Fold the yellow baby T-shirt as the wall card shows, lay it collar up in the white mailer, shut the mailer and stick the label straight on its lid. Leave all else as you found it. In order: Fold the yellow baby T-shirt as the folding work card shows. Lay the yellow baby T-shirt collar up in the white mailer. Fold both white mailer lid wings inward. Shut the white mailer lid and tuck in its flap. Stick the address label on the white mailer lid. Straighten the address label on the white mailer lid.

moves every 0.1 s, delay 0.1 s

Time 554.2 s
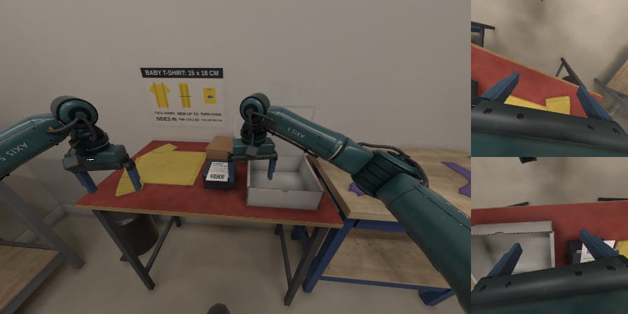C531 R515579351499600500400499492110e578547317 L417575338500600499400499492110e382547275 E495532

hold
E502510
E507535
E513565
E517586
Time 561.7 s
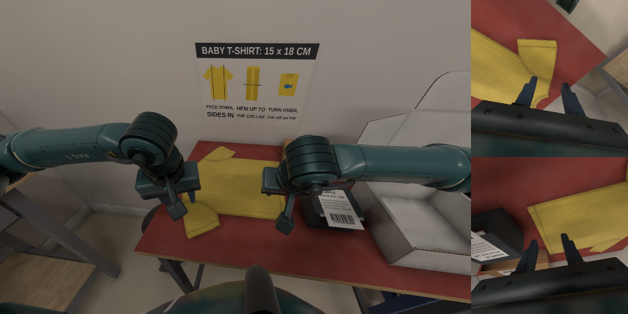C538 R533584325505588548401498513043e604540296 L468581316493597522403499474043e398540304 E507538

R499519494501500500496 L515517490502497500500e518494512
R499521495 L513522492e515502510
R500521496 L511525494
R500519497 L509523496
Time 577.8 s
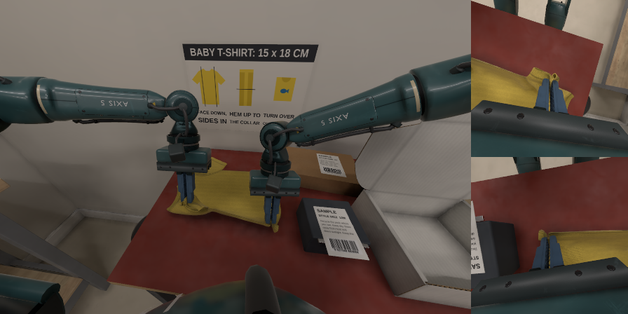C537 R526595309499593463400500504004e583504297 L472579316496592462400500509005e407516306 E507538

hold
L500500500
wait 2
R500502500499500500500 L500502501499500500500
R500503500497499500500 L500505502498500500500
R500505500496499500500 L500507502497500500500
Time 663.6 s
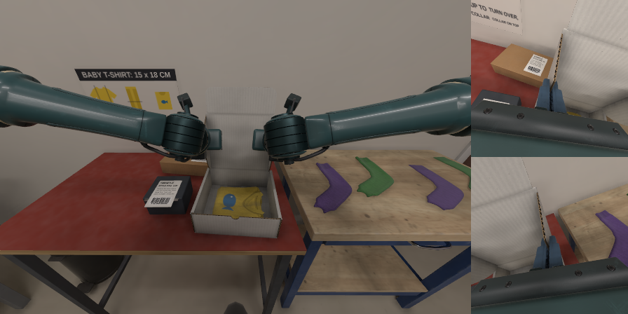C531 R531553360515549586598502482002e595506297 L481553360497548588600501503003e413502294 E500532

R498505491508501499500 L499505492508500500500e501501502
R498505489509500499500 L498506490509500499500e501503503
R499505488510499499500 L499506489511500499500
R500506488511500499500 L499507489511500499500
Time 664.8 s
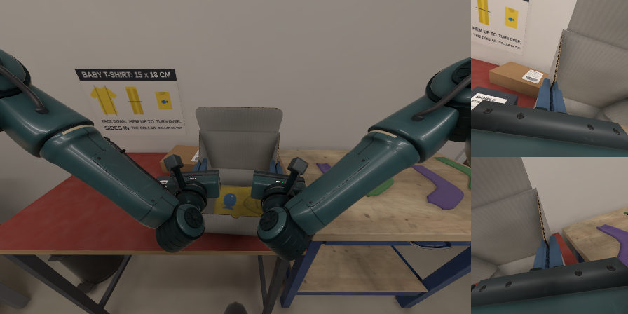C531 R530561347517504599598507483002e576508305 L481563348499503600600497502003e431503302 E500532

R498506495506500500500e472496502 L498506495506500500500e528500503
R498505496504500500500e472493499 L498505496504500500500e518504503
R500504497503500500500e476492497 L499504498503499500500e511504503
Re486494497 L500502499
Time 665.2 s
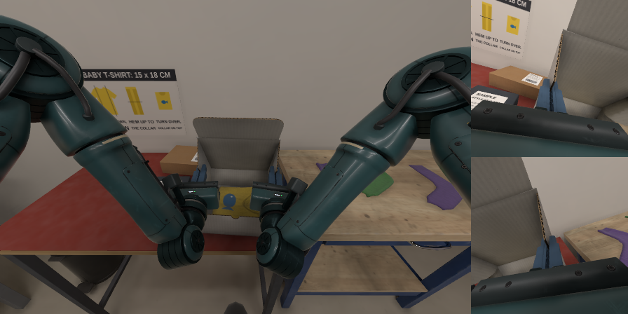C531 R530564345516494599598508484002e565507306 L480565346498493600600496501003e445501303 E500532

L500501500
hold
hold
R502501500500500500519
R503501498e498498499
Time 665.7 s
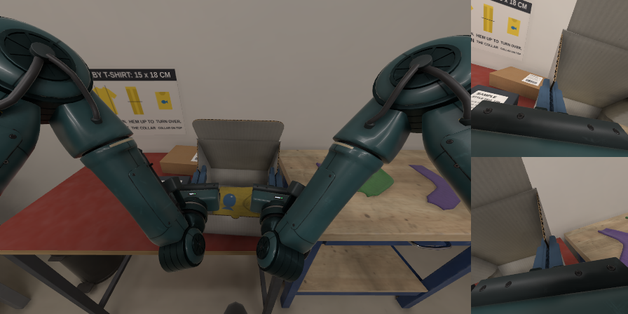C531 R530564345516493598598508485002e561505306 L480566346498491600600496502003e446502303 E500532

R501501488e476488493
R498501478e456481486
R496500475e453483483
R499499478499502500500e463487483
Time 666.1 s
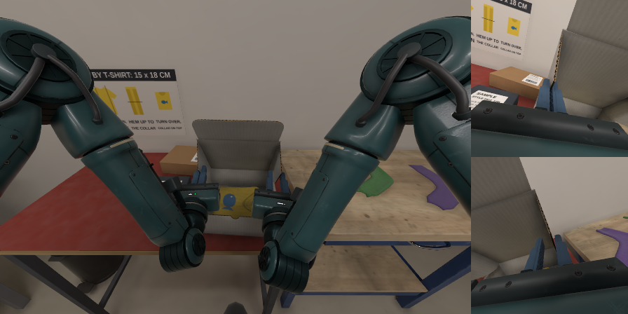C531 R530565340515493599599508485021e551501303 L480566346498491600600496502003e446502303 E500532

R511498488495507498500e490486487
R524497498491511496495e516483491
R531495507489513498500e533479491
R531494512488512502495e542477487
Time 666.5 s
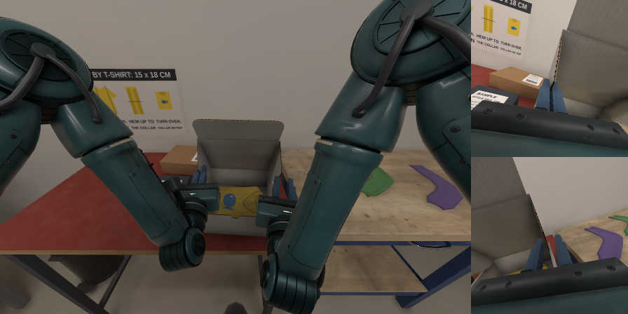C531 R535564334524499597597503476018e546494297 L480566346498491600600496502003e446502303 E500532

R526493514486507504500e550476481
R520491514485501504497e560480478
R517488514484497505500e573491476
R516488515484496505500e577501475
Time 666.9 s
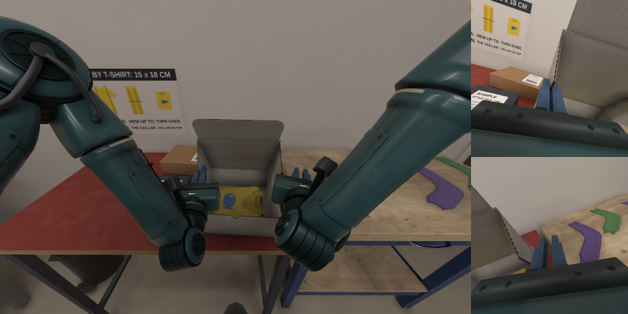C531 R547561340534519592594501465010e568485289 L480566346498491600600496502003e446502303 E500532

R515487515485496505500e570508474
R514487513485496505497e558513474
R511485510484496505500e547514476
R507484507484496505500e537515480
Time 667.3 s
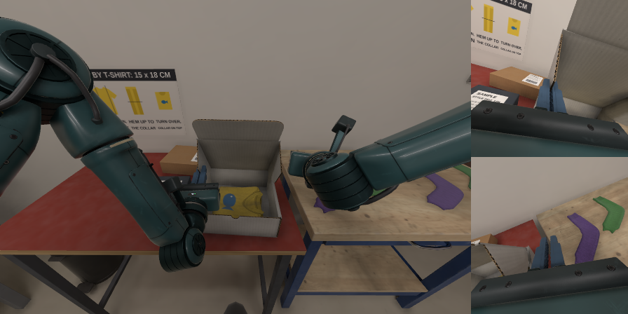C531 R553556345527543586595500470005e598487279 L480566346498491600600496502003e446502303 E500532

R502482503484496504500e526513486
R499478501484496503500e517511492
R496475499484496503500e511509498
R493473497484496503497e503504501
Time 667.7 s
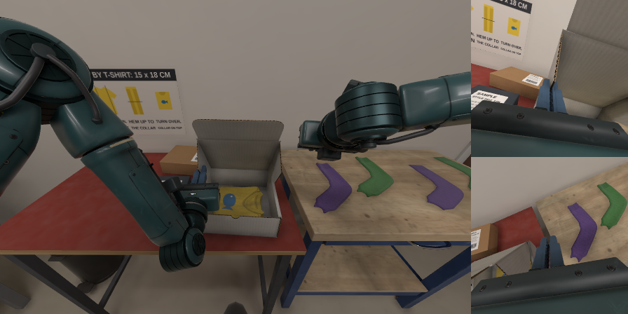C531 R554547347518565574597500476005e610493272 L480566346498491600600496502003e446502303 E500532

R491471496484496503500
R489472496484495503500
R487475497484495503500
R485479498484496503500
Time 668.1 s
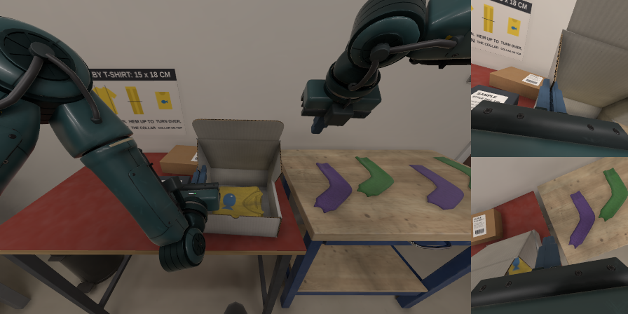C531 R550535344510581557598500482000e609492273 L480566346498491600600496502003e446502303 E500532

R482486500485497502500
R479491502486497502500
R472495503487497502500
R465496503489498501500
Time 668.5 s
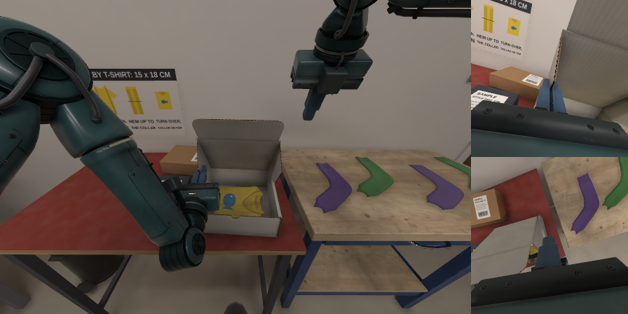C531 R543528344504593537599500488000e600489279 L480566346498491600600496502003e446502303 E500532

R461497502490499500500
R460499502490499501500e459496518
R462503501492499501500e464498515
R464506500495499501500e469500512
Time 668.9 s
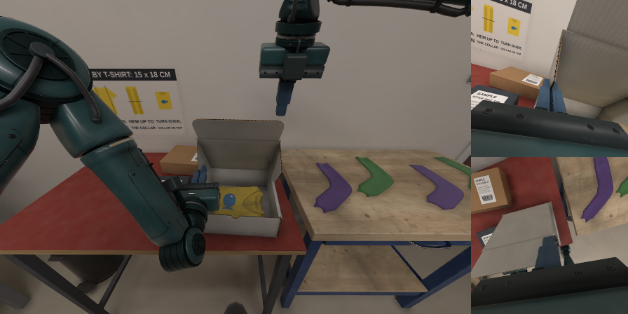C531 R526526344502598521600500490000e583487288 L480566346498491600600496502003e446502303 E500532

R467511497496500501500
R470514496497500500500
R481510497
hold
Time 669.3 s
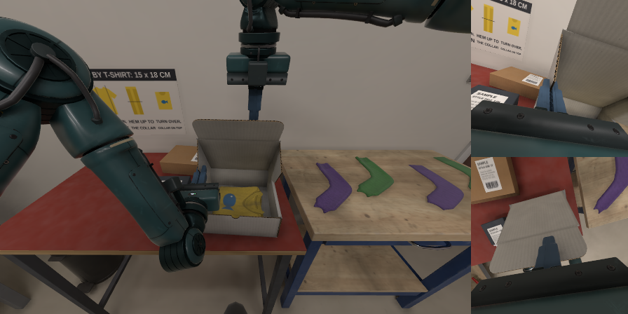C531 R511531343502599514600499491000e571488293 L480566346498491600600496502003e446502303 E500532

hold
hold
hold
hold
R499504496501499500500
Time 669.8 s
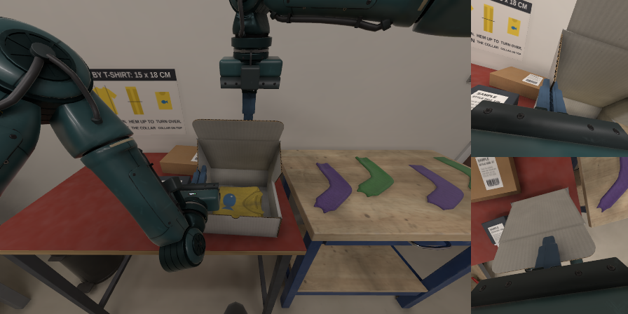C531 R510532342502599514600499491000e570489293 L480566346498491600600496502003e446502303 E500532

R498507491503498501500
R498507490505499500500
R499507491506500500500
R498509492507500499500
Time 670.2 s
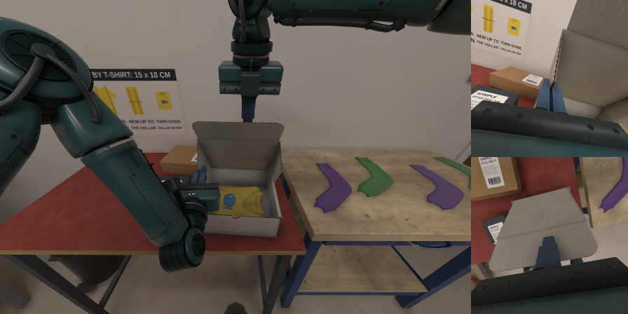C531 R509534340501598518600500493000e573488291 L480566346498491600600496502003e446502303 E500532

R499510492507500499500
R499511492507500500500
R498512492507500500500
R498512494506500499500
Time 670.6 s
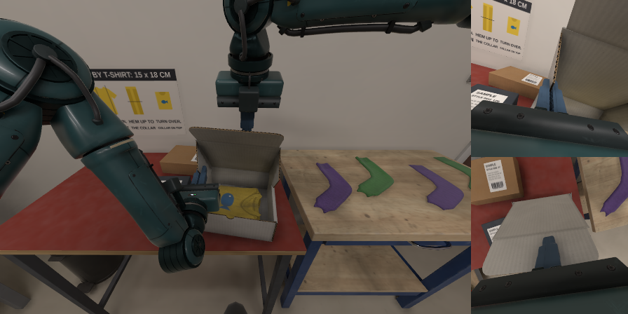C531 R509538337502596530600500493000e576485288 L481566346498491600600496501003e446502303 E500532

R499514496506500499500
R500516498507500500500
R500518500507500500500
R500517502506500499500
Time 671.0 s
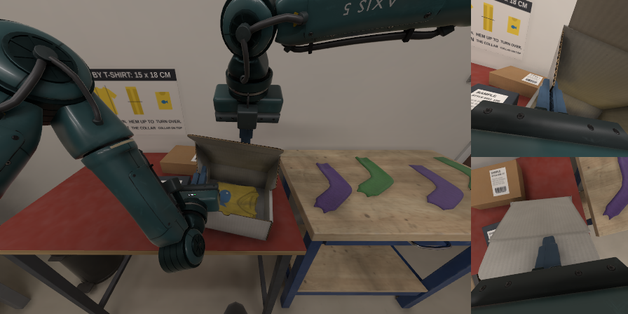C531 R508542335502592540600501493000e578484286 L480566346498491600600496502003e446502304 E500532

R500517504506500499500
R501516505506500499500
R501513505505500499500
R501511504505500499500e497497498
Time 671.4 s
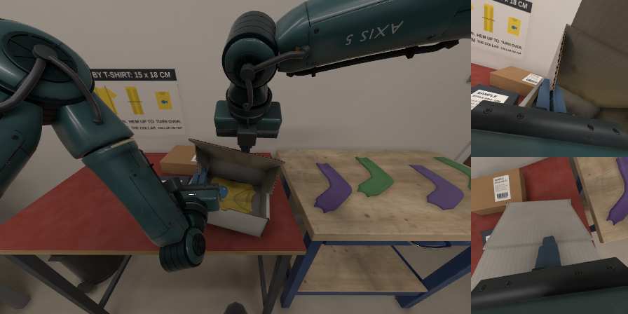C531 R508547336503587549600501493000e578483285 L480566346498492600600497502003e446502303 E500532

R501509504505500500500
R501510505503500499500
R501510506502500499500 L501499500500501499500
R500508504
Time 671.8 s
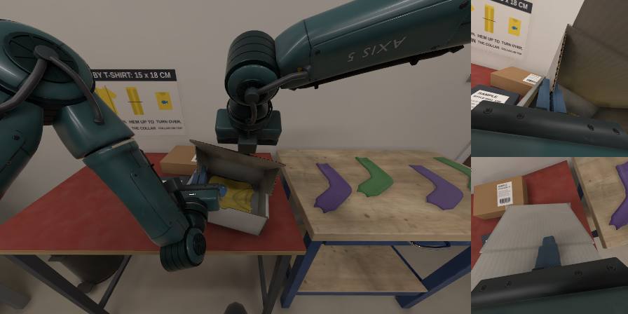C531 R509549338503583555600501493000e577482284 L480566346497491600600497503003e446502304 E500532

R500505502501500500500
hold
hold
hold
